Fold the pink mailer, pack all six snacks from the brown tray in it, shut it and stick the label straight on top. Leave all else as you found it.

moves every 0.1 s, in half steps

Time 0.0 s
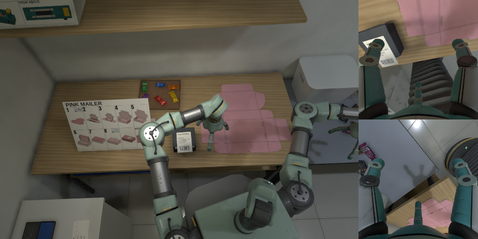C559 R694765374500600500405500467142t500418647i571541647m429541647e626718383 L531755383500600500595500533142t500582647i571459647m429459647e469696349

R498496496 L498498496
R497496497 L496498495
R493496499 L493498494 B500499499
R488496503500498500500 L486496493500498500500 B500497497
R483498505 L482496492 B501495495
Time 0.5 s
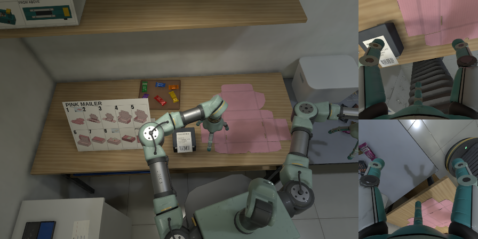C559 R694765374500600500405500467142t500418647i571541647m429541647e626718383 L531755382500600500595500533142t500582647i571459647m429459647e469696349

R477498507500496500500 L476496490500496500500 B501494493
R471498508 L471498488 B501493492
R463496509500496500500 L463498485500496500500 B501491491
R456496510500494500500 L457498482500494500500 B502490490
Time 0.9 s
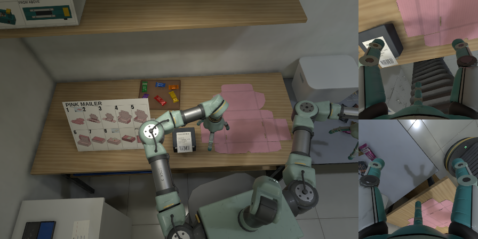C559 R695765374500600500405500468142t500418647i571541647m429541647e627718385 L531755383500600500595500532142t500582647i571459647m429459647e468695351

R454496514500494500500 L452498480500494500500 B502489488
R450498516500494500500 L447498480500494500500 B502488487
R446496516500494500500 L443498476500494500500 B502487486
R441498517500492500500 L440496475500492500500 B502486485
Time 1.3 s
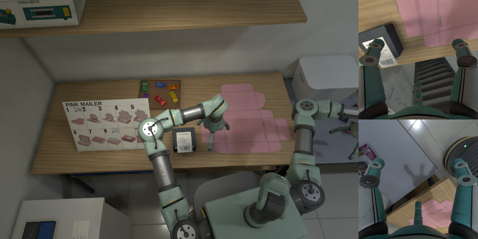C559 R695765374500600500405500468142t500418647i571541647m429541647e627717387 L532755383500600500595500532142t500582647i571459647m429459647e467695353

R435496518500492500500 L436496473500492500500 B502485484
R434496520500492500500 L433496473500492500500 B502484484
R432496521501492502500 L429498471500492500500 B502484483
R430498521501492502500 L426498471500492500500 B502483482
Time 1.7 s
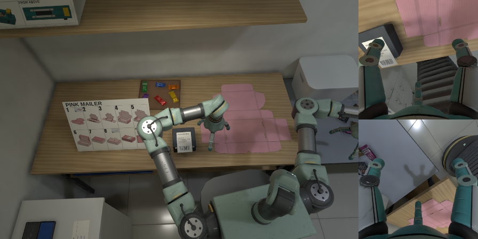C559 R695765374500600500405500468142t500418647i571541647m429541647e628717388 L532755383500600500595500532142t500582647i571459647m429459647e467695356

R427498521501490502500 L425498470500490500500 B503483482
R426498523500490500500 L424498472500490500500 B503483482
R426496524500490500500 L424498472498490501500 B503483482
R426496524500492500500 L424498471498492501500 B502483482
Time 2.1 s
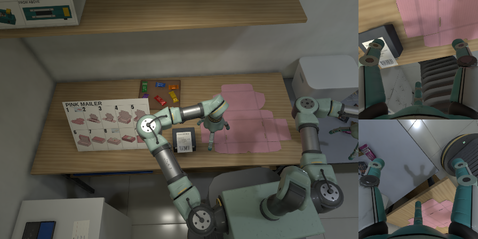C559 R695765374500600500405500468142t500418647i571541647m429541647e628717389 L532755383500600500595500532142t500582647i571459647m429459647e466696357

R427496522500492500500 L426498471500492500500e438510461 B502483482
R427496520500492500500 L426498469500492500500 B502483482
R429496520500490500500 L428498471500492500500 B503484482
R432496521500490500500e430512499 L432498474500492500500 B502485483
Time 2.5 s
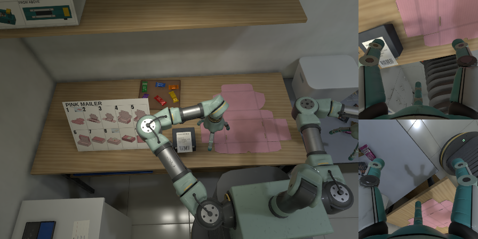C559 R695765373500600500405500468142t500418647i571541647m429541647e628717389 L532754383500600500595500531142t500582647i571459647m429459647e466697358

R434496521500492500500e430512497 L432498476500492500500 B502485484
R438498520500492500500 L435498475500492500500 B502485486
R443496517501494502500 L441496476500492500500 B502487486
R448500517501494502500 L446500478498492501500 B502488487
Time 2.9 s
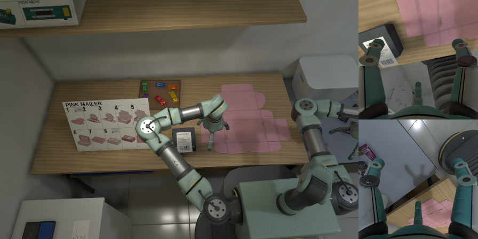C559 R695765373500600500405500468142t500418647i571541647m429541647e627718388 L531754383501600500595499532142t500582647i571459647m429459647e465697357

R452498513500494500500 L450500480 B502489488
R457498513500494500500 L454498483500494500500 B502490490
R463498511 L462496484 B501492491
R466498509500496500500 L468496485501496502500 B501493492
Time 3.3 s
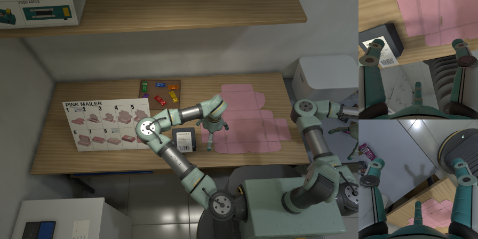C559 R694765374500600500405500468142t500418647i571541647m429541647e627718387 L531755383500600500595500532142t500582647i571459647m429459647e465698356

R472496507 L473496489 B501494494
R480496504 L480498491500496500500 B501495496
R487498503500498500500 L485498494500498500500 B500497497
hold
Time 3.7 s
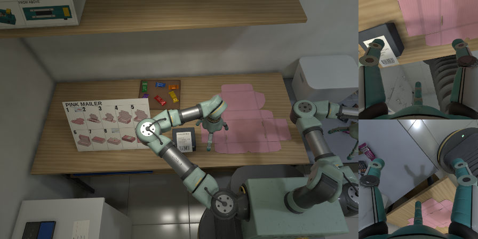C559 R694765374501600500405501468142t500418647i571541647m429541647e626718386 L530755382500600500595500532142t500582647i571459647m429459647e465698355

hold
hold
R499498498
hold
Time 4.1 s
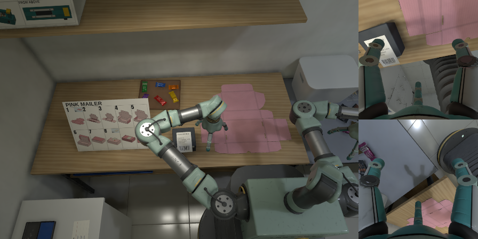C559 R693765374501600500405501468142t500418647i571541647m429541647e626719386 L530755382500600500595500532142t500582647i571459647m429459647e465698354

hold
hold
E504499
E523496
E554491
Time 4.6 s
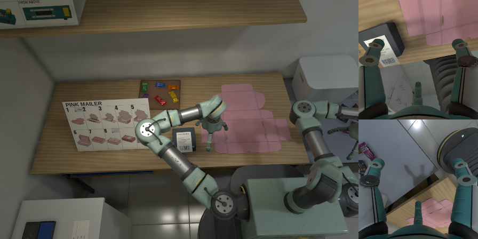C559 R693765374501600500405501468142t500418647i571541647m429541647e626719386 L530755382500600500595500532142t500582647i571459647m429459647e465698354

E588485
E615481
E626479
E620480
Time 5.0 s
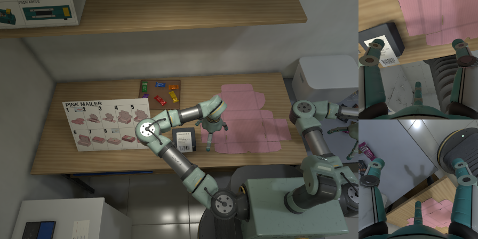C559 R693765374501600500405501468142t500418647i571541647m429541647e626719386 L530755382500600500595500532142t500582647i571459647m429459647e465698354

E596484
E560489
hold
hold
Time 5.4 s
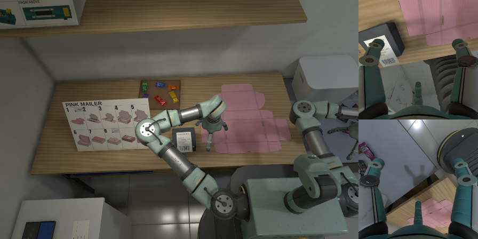C559 R693765374501600500405501468142t500418647i571541647m429541647e626719386 L530755382500600500595500532142t500582647i571459647m429459647e465698354

hold
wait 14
R504496498498500498500
R508494499
R512490499494498496500
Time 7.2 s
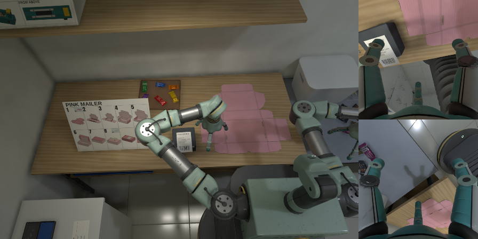C559 R693765374501600499405501468142t500418647i571541647m429541647e626719386 L530755382500600500595500532142t500582647i571459647m429459647e465698354

R516488497493496493500
R520484498491496491500e506522499
R524482498489496489500
R526478500487496487500
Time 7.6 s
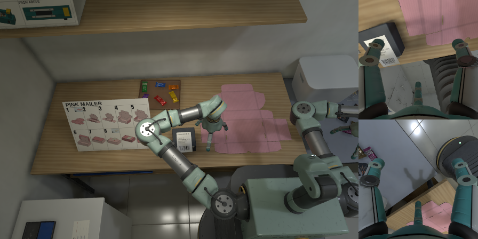C559 R697762374506600494406504466142t500418647i571541647m429541647e626721386 L530754382500600500595500532142t500582647i571459647m429459647e465697354

R528476500485494485500e504526498
R532472501481494484500e508530499
R534466501479494482500e514538497
R536460503478494478500
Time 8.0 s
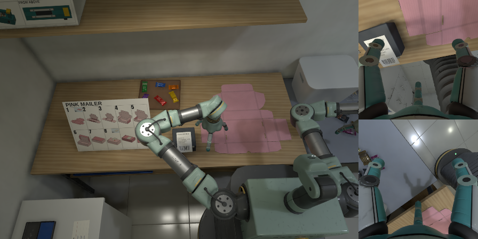C559 R702758374515598485408508462142t500418647i571541647m429541647e628725386 L530755382500600500595500532142t500582647i571459647m429459647e465698354

R536458505474492476500
R534454507472492474500e510540495
R531450511468492471500e513544493
R529444514466492469500e515550491
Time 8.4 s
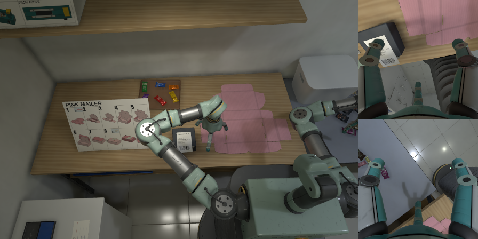C559 R708751375530591471411515456142t500418647i571541647m429541647e630731385 L530755382500600500595500532142t500582647i571459647m429459647e465698354

R527440518463492465500e515552489
R520438520461492463500e515554487
R514436525457492458500e515552487
R505434533456492456500e515554485
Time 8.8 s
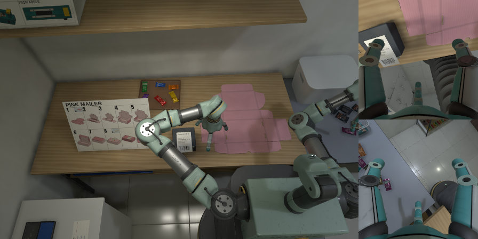C559 R712740378549574454418523448142t500418647i571541647m429541647e632739383 L530755382500600500595500532142t500582647i571459647m429459647e465698354

R497434540452490454500e516558481
R486436547452490450500e518560479
R473440554448490445500e516562475
R461448561449490442500e516562473
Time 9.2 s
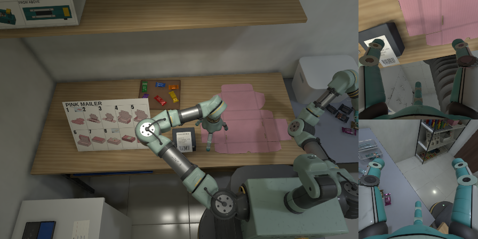C559 R711729385569542441428528436142t500418647i571541647m429541647e635749380 L530755382500600500595500532142t500582647i571459647m429459647e465698354

R448456568445488439500e519564469
R434468575445486435500e519564467
R419482580443486433500e519564463
R403496582444484429500e517564461
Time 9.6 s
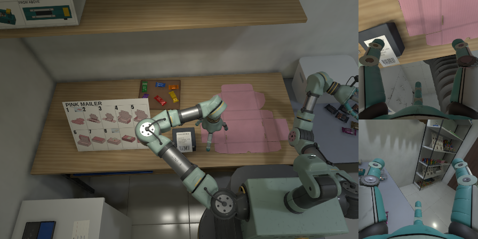C559 R701721398580494440444529422142t500418647i571541647m429541647e638760374 L530755382500600500595500532142t500582647i571459647m429459647e465698354

R385502583442484425500e517558461
R363496579441484419500e515550465
R331476574443488411500e512534475
R294452565448496403500e509516489
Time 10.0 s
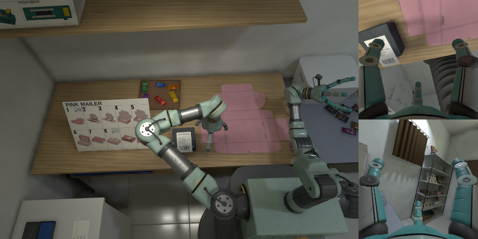C559 R679719413570442459464522409142t500418647i571541647m429541647e640769368 L530754382500600500595500532142t500582647i571459647m429459647e465698354

R255440554457506394500e506500501
R228448533470516383500e509490509
R237478502488520377500e525488508
R297514459514514379500
